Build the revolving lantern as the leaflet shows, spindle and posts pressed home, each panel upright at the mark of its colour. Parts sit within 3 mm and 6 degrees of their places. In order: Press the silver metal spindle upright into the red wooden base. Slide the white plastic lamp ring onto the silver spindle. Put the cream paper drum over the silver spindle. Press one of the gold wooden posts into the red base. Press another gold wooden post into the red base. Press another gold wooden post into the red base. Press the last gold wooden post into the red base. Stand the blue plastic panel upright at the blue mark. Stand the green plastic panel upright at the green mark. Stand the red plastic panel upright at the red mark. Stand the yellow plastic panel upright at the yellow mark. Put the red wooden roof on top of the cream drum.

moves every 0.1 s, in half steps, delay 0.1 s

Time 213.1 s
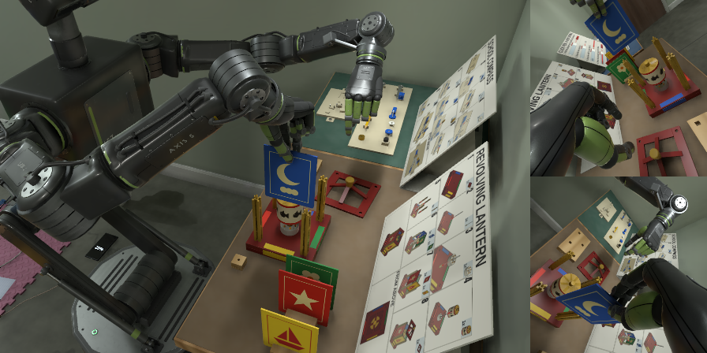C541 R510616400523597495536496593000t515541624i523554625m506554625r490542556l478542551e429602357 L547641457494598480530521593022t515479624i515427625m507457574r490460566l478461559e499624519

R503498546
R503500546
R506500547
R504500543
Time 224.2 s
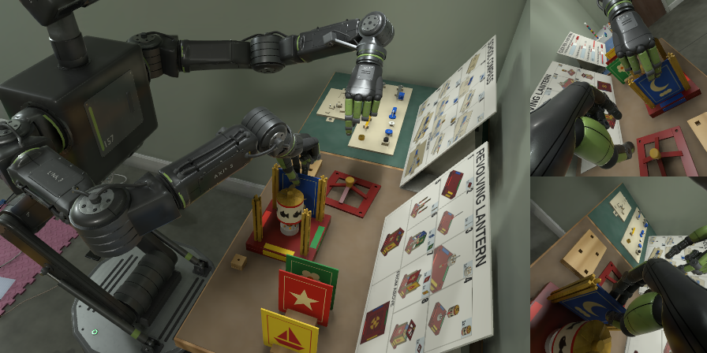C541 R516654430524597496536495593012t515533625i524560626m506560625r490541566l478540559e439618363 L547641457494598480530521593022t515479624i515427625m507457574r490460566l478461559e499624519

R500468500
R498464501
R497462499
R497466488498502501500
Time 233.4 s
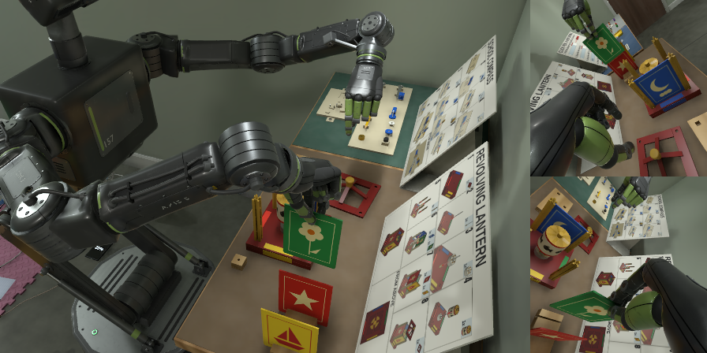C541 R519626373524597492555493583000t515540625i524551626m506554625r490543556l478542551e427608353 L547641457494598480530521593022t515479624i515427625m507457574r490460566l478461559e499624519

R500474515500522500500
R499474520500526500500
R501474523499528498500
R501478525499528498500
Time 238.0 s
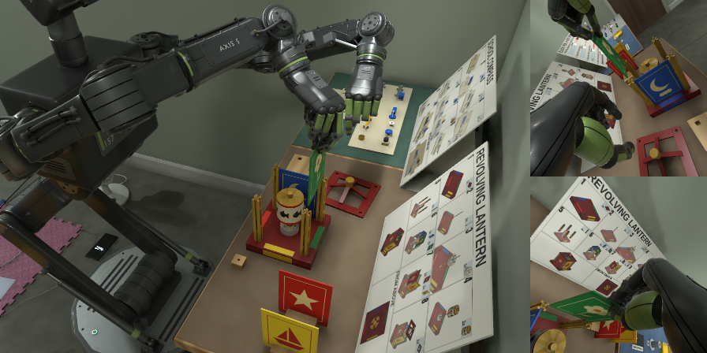C541 R524621412493596474584492446000t515540625i524551626m506554625r490543556l478542551e444583393 L547641457494598480530521593022t515479624i515427625m507457574r490460566l478461559e499624519

R499504496
R497502497
R496500500
R496500500
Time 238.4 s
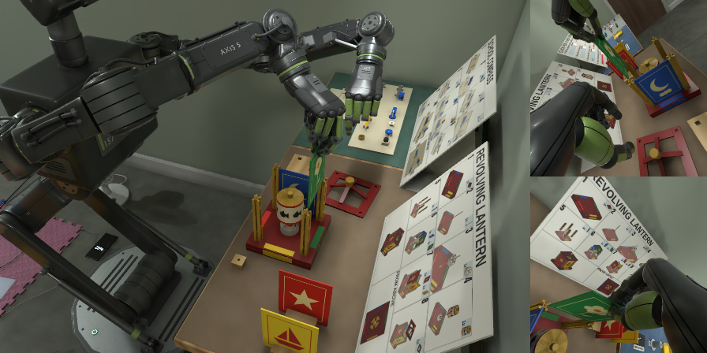C541 R524622412493596474584492446000t515540625i524551626m506554625r490543556l478542551e444584392 L547641457494598480530521593022t515479624i515427625m507457574r490460566l478461559e499624519

hold
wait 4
R497496497
hold
hold
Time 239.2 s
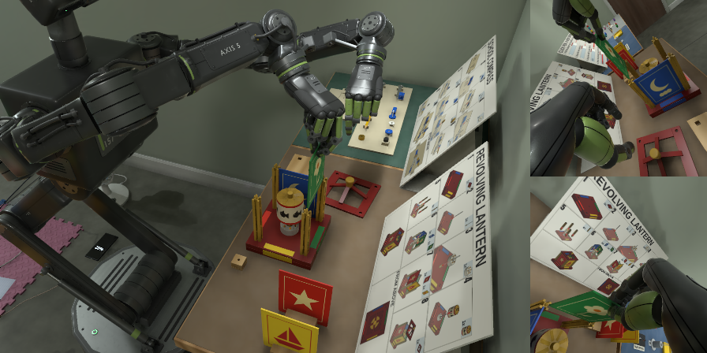C541 R524623412493596474584492446000t515540625i524551626m506555625r490543556l478542551e444584392 L547641457494598480530521593022t515479624i515427625m507457574r490460566l478461559e499624519

hold
R496500500i499497498m500495497
hold
R497502499
R497504499
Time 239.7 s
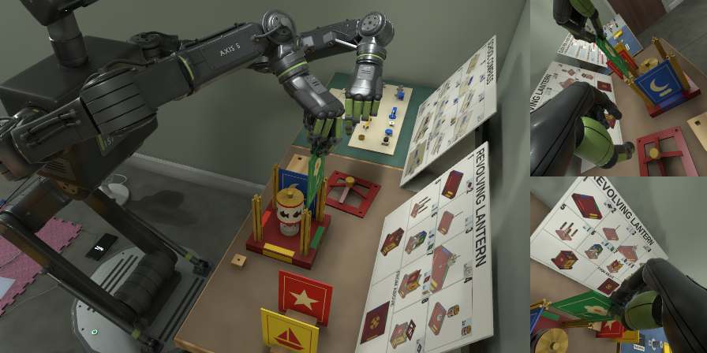C541 R524623412493596474584492446000t515540625i523551626m506554625r490543556l478542551e444584392 L547641457494598480530521593022t515479624i515427625m507457574r490460566l478461559e499624519

R497506499
R499506498
R499508498
R497510499
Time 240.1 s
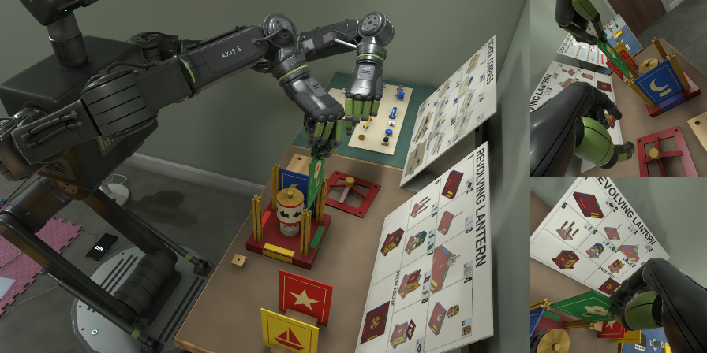C541 R524625412493596474584492446000t515540625i523551626m506554625r490543556l478542551e445585392 L547641457494598480530521593022t515479624i515427625m507457574r490460566l478461559e499624519

R497508499
R497504499
R496502500
hold
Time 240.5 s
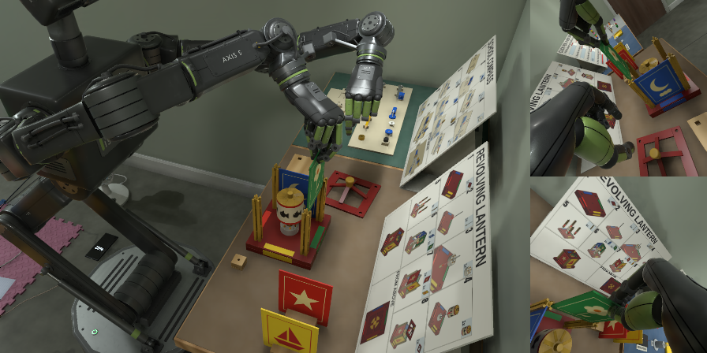C541 R524627412493596474584492446000t515540625i523551626m506554625r490543556l478542551e445586391 L547641457494598480530521593022t515479624i515427625m507457574r490460566l478461559e499624519

hold
R497498499
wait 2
R496502500
R496506500
R497508499
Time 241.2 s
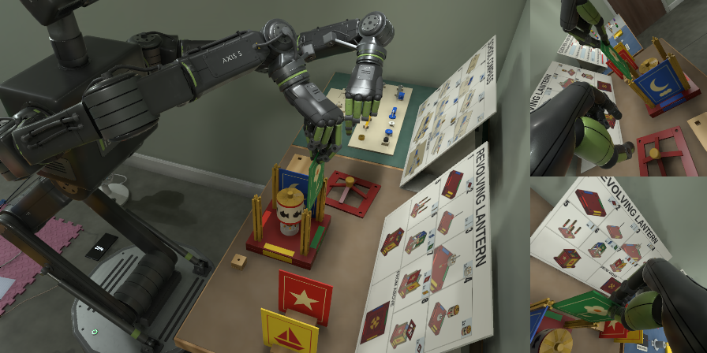C541 R524627412493596474584492446000t515540625i523551626m506554625r490543556l478542551e445586391 L547641457494598480530521593022t515479624i515427625m507457574r490460566l478461559e499624519

R497510499
R496514500t505516494i499497498m500496498
R496518500
R497520499
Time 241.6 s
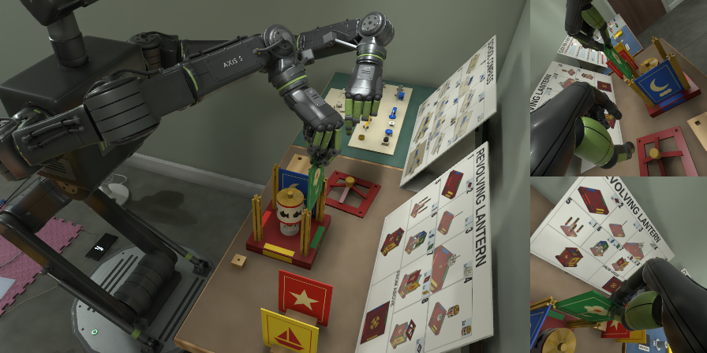C541 R524630412493596474584492446000t515540625i523551626m506554625r490543556l478542551e445587390 L547641457494598480530521593022t515479624i515427625m507457574r490460566l478461559e499624519

R497520499
R497520497
R497518497
R497520497
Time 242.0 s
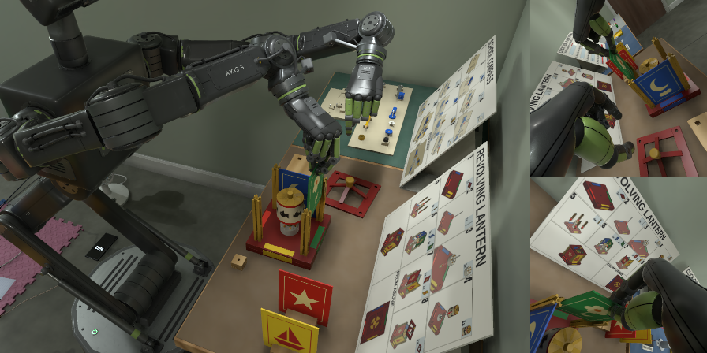C541 R524635412493596474584492446000t515540625i523551626m506555625r490543556l478542551e446589389 L547641457494598480530521593022t515479624i515427625m507457574r490460566l478461559e499624519

R497520497
R497516497e503504501
R497512499
R498508501
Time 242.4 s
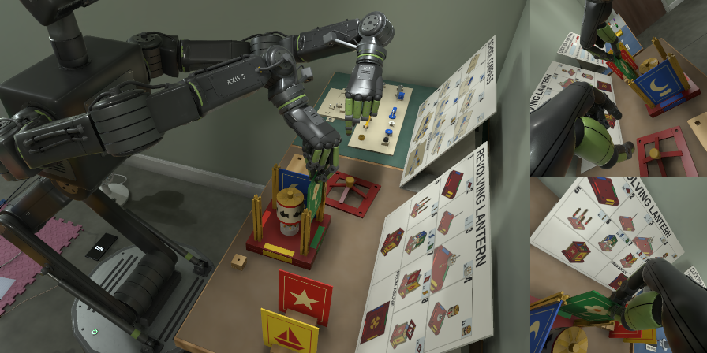C541 R524639412493596474584492446000t515540625i523551626m506555625r490543556l478542551e447591388 L547641457493598480530521593022t515479624i515427625m507457574r490460566l478461559e499624519

R497508499
hold
hold
hold
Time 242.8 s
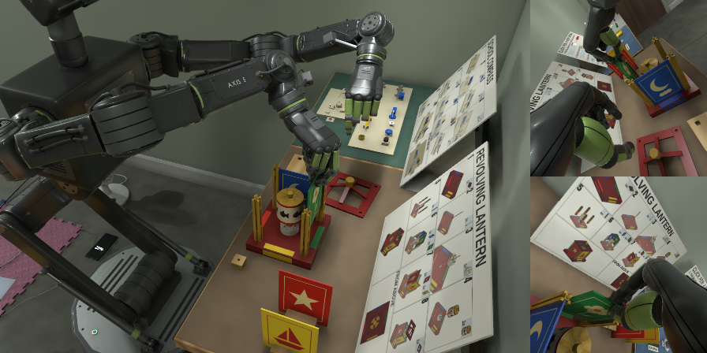C541 R524641412493596474584492446000t515540625i523551626m506555625r490543556l478542551e447592388 L547641457494598480530521593022t515479624i515427625m507457574r490460566l478461559e499624519

R498500501
R498506501
R498510501
R497512499
R499516498
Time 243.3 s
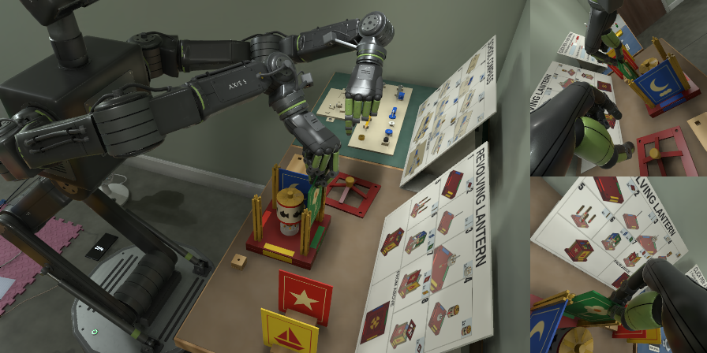C541 R524643412493596474584492446000t515540625i523551626m506555625r490543556l478542551e447592388 L547641457494598480530521593022t515479624i515427625m507457574r490460566l478461559e499624519

R499518496
R497518499
R496518500
R496518500
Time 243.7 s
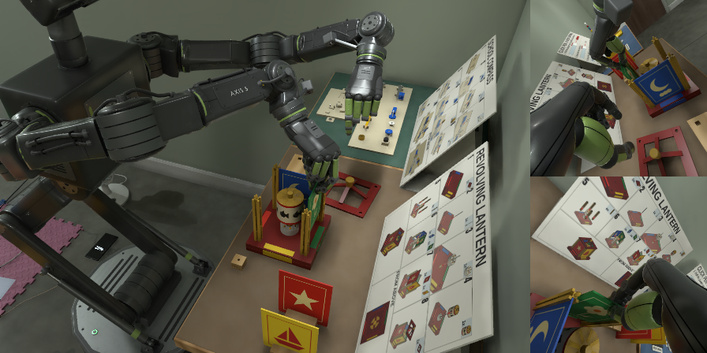C541 R524647412493596474584492446000t515540625i523551626m506555625r490543556l478542551e448594388 L547641457494598480530521593022t515479624i515427625m507457574r490460566l478461559e499624519

R497516497
R499518496
R499518496
R497516499i500498498
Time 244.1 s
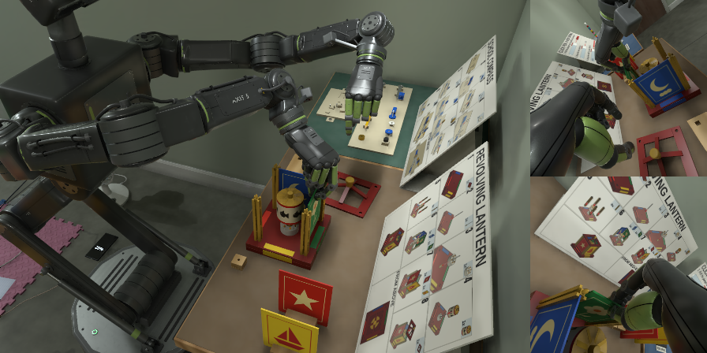C541 R524651412493596474584492446000t515540625i523551626m506555625r490543556l478542551e449596387 L547641457494598480530521593022t515479624i515427625m507457574r490460566l478461559e499624519

R497512499
R497508499
R497504499
R497502499
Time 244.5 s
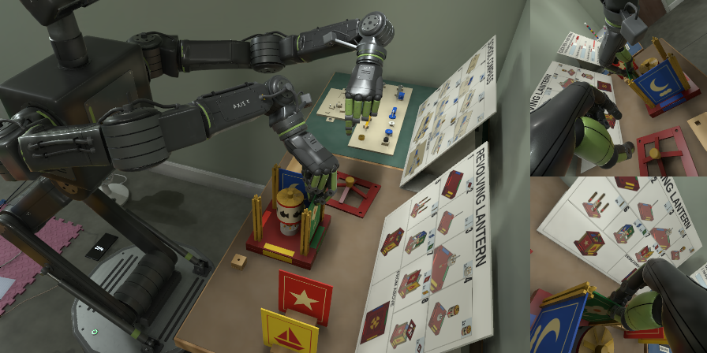C541 R524654412493596474584492446000t515540625i524551626m506555625r490543556l478542551e449598387 L547641457493598480530521593022t515479624i515427625m507457574r490460566l478461559e499624519

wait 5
Rt502508498i499499500m500498500
Rt500499500i500501500m500499500
Rt500498500i500502501m500502500
Rt500496500i500504501m500504500
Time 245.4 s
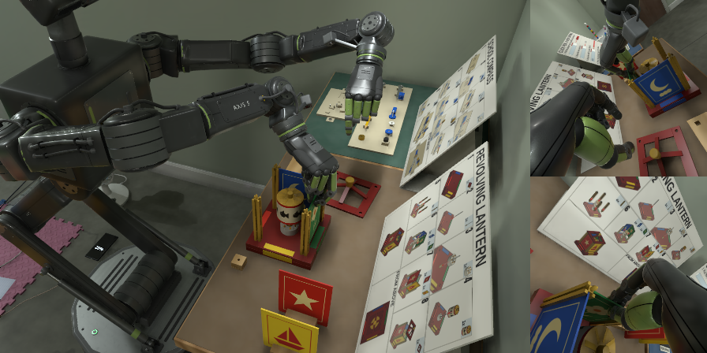C541 R524655412493596474584492446000t515538625i524551626m506555625r490543556l478542551e449598387 L547641457494598480530521593022t515479624i515427625m507457574r490460566l478461559e499624519

Rt501494500i501512501m500508500r500499502l500499501
Rt501494499i501513499m500505500r500496504l500500503
Rt500497499i500510500m500501500r500499505l500499504
Ri500502499m500499500r500499503l501497504
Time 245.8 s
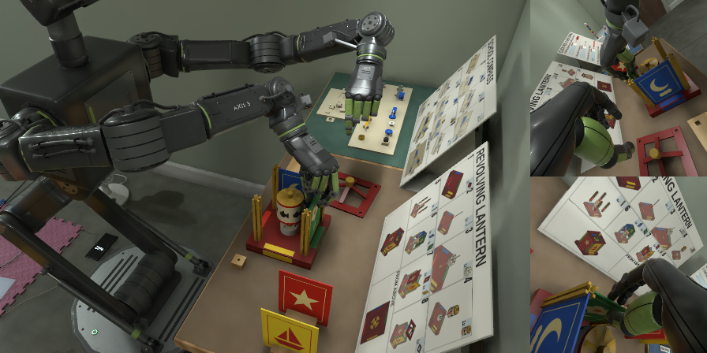C541 R524655412493596474584492446014t515532625i524561626m506561625r490541558l478541553e449598387 L547641457494598480530521593022t515479624i515427625m507457574r490460566l478461559e499624519

Rt500501500r500500506l501498505
Ri500497499
R497498499
Rr500500502l500500502
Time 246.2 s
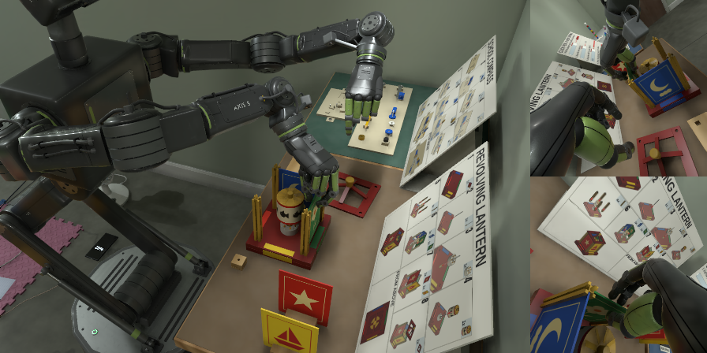C541 R524655412493596474584492446013t515533624i524561626m506560625r490540564l479539558e449598387 L547641457494598480530521593022t515479624i515427625m507457574r490460566l478461559e499624519

hold
R498494501e500494504
R498486501e499490507
R498476501
R495472498
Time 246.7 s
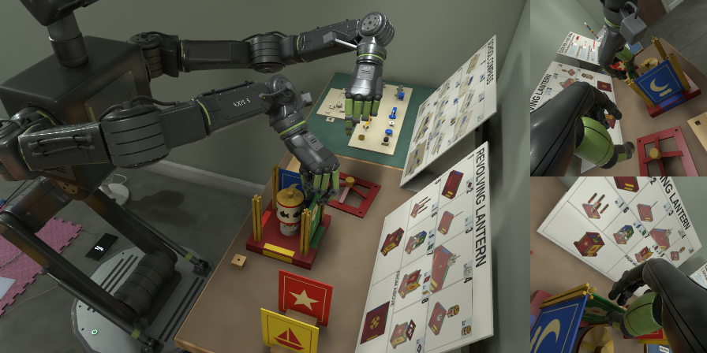C541 R524653412493596474584492446013t515533624i524561625m506560625r490540566l478539560e449597388 L548641457494598480530521593022t515479624i515427625m507457574r490460566l478461559e499624519

R497466497m500501500
R497466497
R497472499501498502500
R497480497501496502500
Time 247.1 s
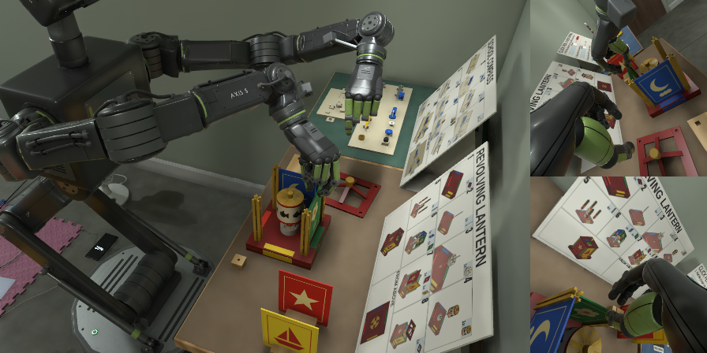C541 R524647412493596474584492447013t515533624i524561625m506561625r490540566l478539560e448594388 L547641457494598480530521593022t515479624i515427625m507457574r490460566l478461559e499624519

R495486493503490501500t500499500
R494490490503482501500
R493492488501476504500
R493492483501470504500
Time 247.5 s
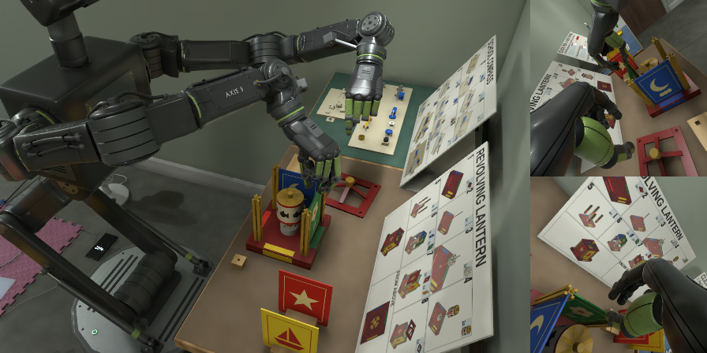C541 R524644411494597475589494455014t515532624i524561625m506561625r490540566l478539560e446593385 L547641457493598480530521593022t515479624i515427625m507457574r490460566l478461559e499624519

R494492481504466505500e479500457
R494492479504464505500e477500458
R493492477504462505500i500501500
R493494477501462504500
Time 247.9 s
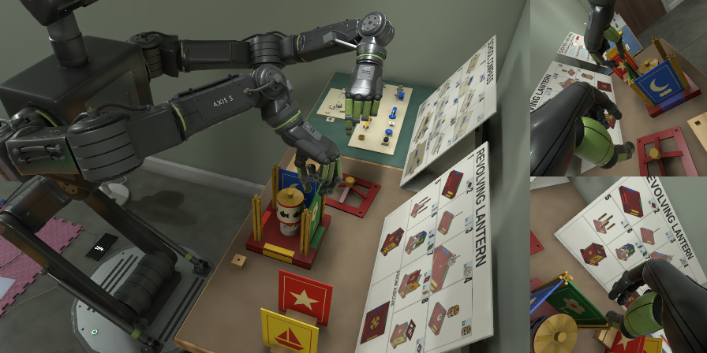C541 R523643407497597475598498479014t515532624i524561625m506561625r490540566l478539560e442593376 L547641457494598480530521593022t515479624i515427625m507457574r490460566l478461559e499624519

R493494477501464502500
R493494477503468501500
R491498478503470501500
R491498478500470500500
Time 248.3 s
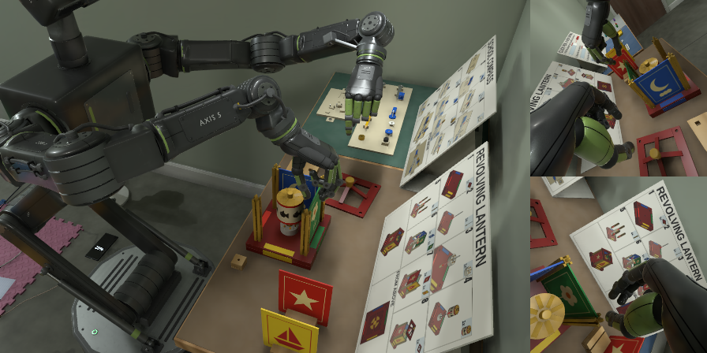C541 R522642402501597476600500505015t515532624i524562625m506561625r490540566l478539560e436596367 L547641457494598480530521593022t515479624i515427625m507457574r490460566l478461559e499624519

R490498476500470500500
R492498475502470499500
R492500473502470499500
R493500471500470500500e482514477
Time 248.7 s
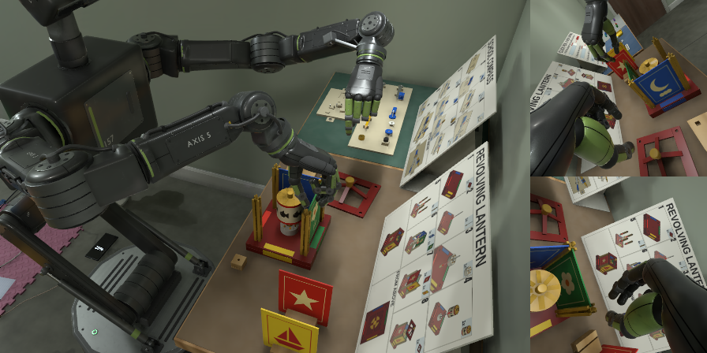C541 R521643397507597477596500527015t515532624i524562625m506561625r490540566l478539560e432599360 L547641457494598480530521593022t515479624i515427625m507457574r490460566l478461559e499624519

R493498471500470500500
R493498471500470500500
R491500467500472500500
R493500466500472500500
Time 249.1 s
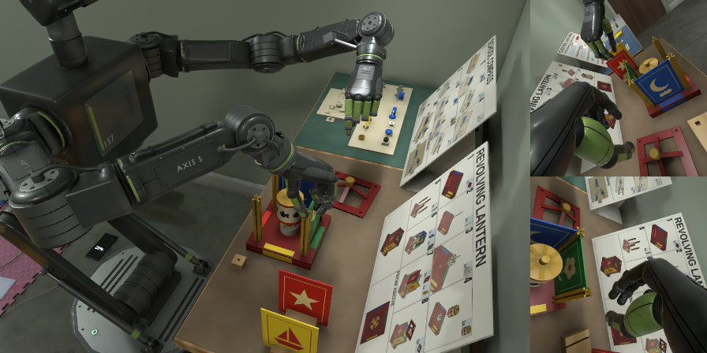C541 R520643391511597479588500548015t515532624i524562625m506561625r490540566l478539560e427603355 L547641457494598480530521593022t515479624i515427625m507457574r490460566l478461559e499624519

R493502466500470500500
R491500467500470500500
R491500467500472500500
R491500467500472500500
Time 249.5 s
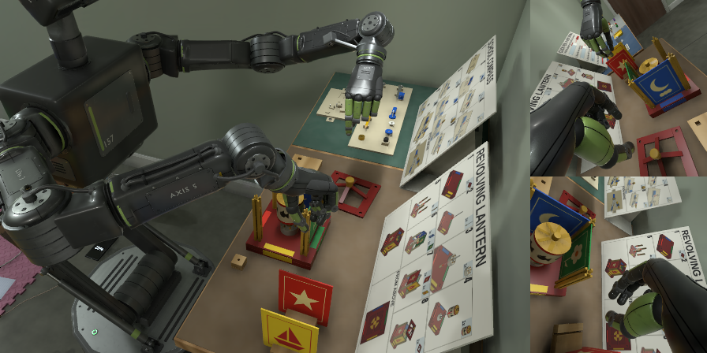C541 R519643384516597482575500566015t515532624i524562625m506561625r490540566l478539560e425608351 L547641457494598480530521593022t515479624i515427625m507457574r490460566l478461559e499624519

R489500468500472500500
R489502468500470500500
R489506461500470500500
R489510457500468500500
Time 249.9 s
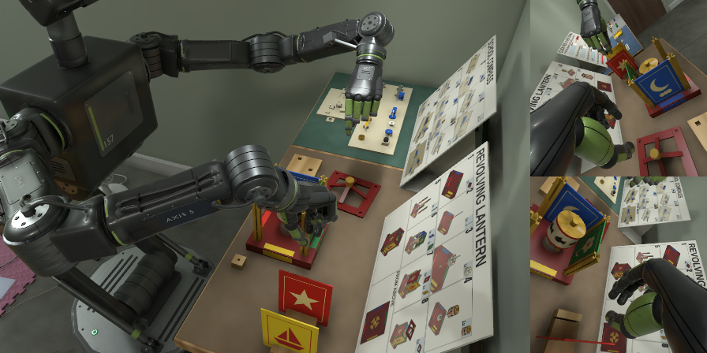C541 R518644376519597486559500580015t515532624i524562625m506561625r490540566l478539560e424612350 L547641457494598480530521593022t515479624i515427625m507457574r490460566l478461559e499624519

R489514455500468500500e509510505
R491518461500472500500
R494520468500480500500
R495520476498488501500
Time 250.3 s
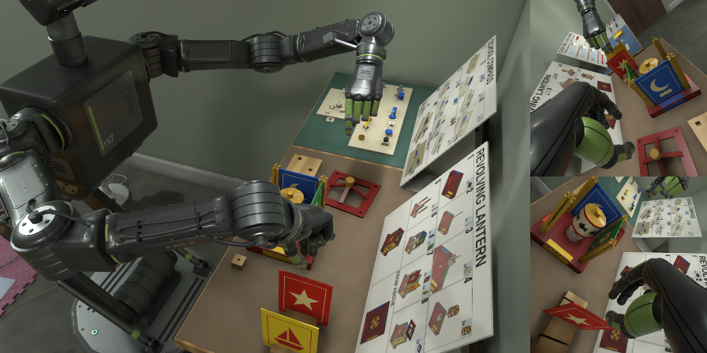C541 R516648367522597491541499591015t515532624i524562625m506561625r490540566l478539560e425615350 L547641457494598480530521593022t515479624i515427625m507457574r490460566l478461559e499624519

R496522484498494501500
R496522491
R496520495
R497516499
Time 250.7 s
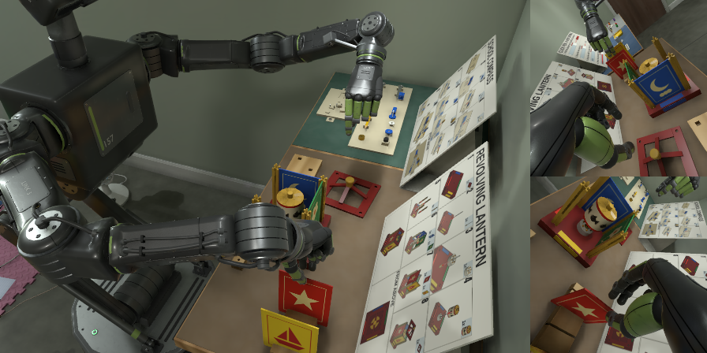C541 R516653364522597491537500593015t515532624i524562625m506561625r490540566l478539560e426617351 L547641457494598480530521593022t515479624i515427625m507457574r490460566l478461559e499624519

R500510500
R500504500
hold
hold
